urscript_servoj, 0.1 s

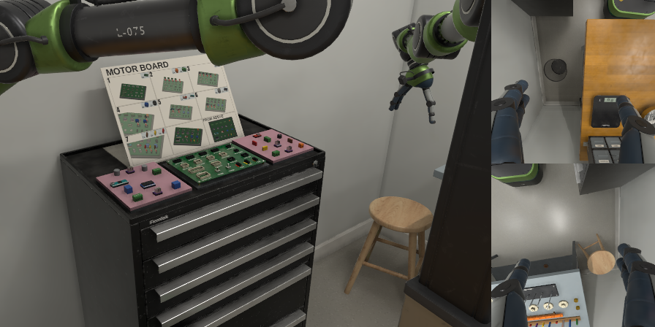R joints 42 64 23 -28 -116 -48, 529 -682 126, 0 0 -100, 100 0 0, 126, tips 0 -75 146, 12 74 147, -12 74 147. L joints 42 73 3 -26 -106 -42, 529 682 125, 0 0 -100, -100 0 0, 126, tips 0 75 145, 12 -74 147, -12 -74 147. Torso joints 761. Base. Camera -329 578 593, 74 -52 -43, -57 -82 3
servoj([0.7297, 1.1085, 0.4027, -0.4933, -2.0171, -0.8295]) # right
rq_move(0) # right
set_thumb([0.000, -0.075, 0.146]) # right
set_index([0.012, 0.074, 0.147]) # right
set_middle([-0.012, 0.074, 0.147]) # right
servoj([0.7297, 1.2779, 0.0438, -0.4603, -1.8486, -0.7366]) # left
rq_move(0) # left
set_thumb([0.000, 0.075, 0.145]) # left
set_index([0.012, -0.074, 0.147]) # left
set_middle([-0.012, -0.074, 0.147]) # left
set_torso([0.761])
set_base([0.000, 0.000, 0.0000])

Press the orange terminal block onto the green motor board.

servoj([0.7291, 1.1190, 0.3807, -0.4914, -2.0080, -0.8233]) # right
servoj([0.7288, 1.2750, 0.0490, -0.4609, -1.8523, -0.7372]) # left
